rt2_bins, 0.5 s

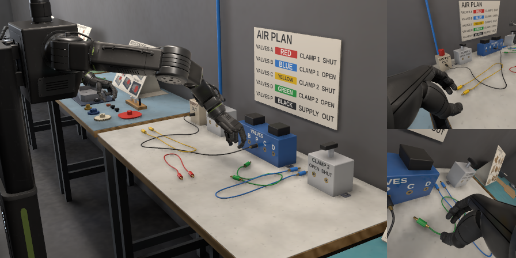R 584 -290 98, 13 7 -99, 43 -90 -1, 25, tips 12 20 104, 20 58 105, 6 58 105, -8 34 55, -18 33 50. L 363 379 151, 4 -59 -81, -97 17 -17, 24, tips 13 -21 104, 20 -58 105, 6 -58 105, -8 -34 55, -18 -33 50. Base. Camera -263 -1631 688, 43 84 -32, 88 -47 -5

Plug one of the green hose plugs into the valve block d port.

0 141 127 97 128 128 128 178 128 128 128 128 128 128 128 128 128 128 128 128 128 128 128 128 128 128 128 128 128 178 128 128 128 128 128 128 128 128 128 128 128 128 128 128 128 128 128 128
